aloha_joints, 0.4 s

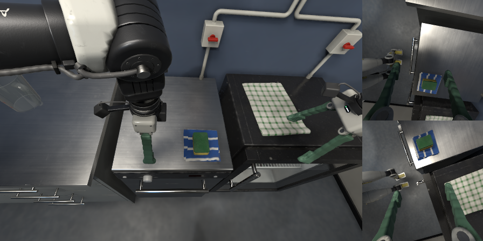R joints 149 34 -105 124 -62 20 -76, 470 -130 1096, 4 26 -97, 99 -17 0, 124. L joints 151 44 -116 122 -77 19 74, 481 305 1058, 0 0 -100, 100 -1 0, 124. Torso joints 445. Camera 258 252 1498, 54 -7 -84, -2 -100 7
[2.644, 0.776, -2.022, 2.123, -1.337, 0.326, 1.287, 1.00, 2.598, 0.599, -1.835, 2.160, -1.087, 0.342, -1.328, 1.00, 0.445]

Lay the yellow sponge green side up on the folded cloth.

done
